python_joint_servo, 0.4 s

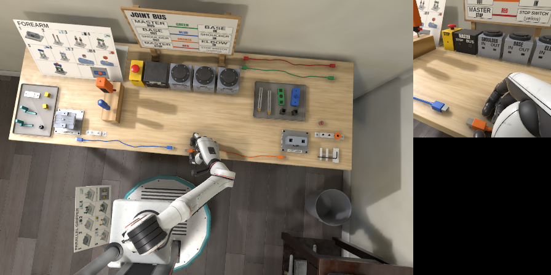R joints 53 13 123 38 70 -101, 448 -188 799, -2 53 -85, 100 2 -1, 16, tips 25 40 155, 24 94 156, 9 61 105, -14 57 94, -31 56 85. Torso joints 357. Base. Camera 319 -272 2205, 14 1 -99, 5 -100 0
arm.servo_j([0.925, 0.233, 2.150, 0.664, 1.230, -1.760])
arm.gripper.move(0.016)
arm.move_thumb(0.025, 0.040, 0.155)
arm.move_index(0.024, 0.094, 0.156)
arm.move_middle(0.009, 0.061, 0.105)
arm.move_ring(-0.014, 0.057, 0.094)
arm.move_little(-0.031, 0.056, 0.085)
torso.move(0.357)
base.move(0.000, 0.000, 0.000)

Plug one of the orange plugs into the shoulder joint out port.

arm.servo_j([0.925, 0.232, 2.149, 0.661, 1.231, -1.757])
arm.gripper.move(0.014)
arm.move_thumb(0.025, 0.042, 0.155)
arm.move_index(0.024, 0.090, 0.156)
arm.move_middle(0.008, 0.062, 0.105)
arm.move_little(-0.030, 0.056, 0.084)
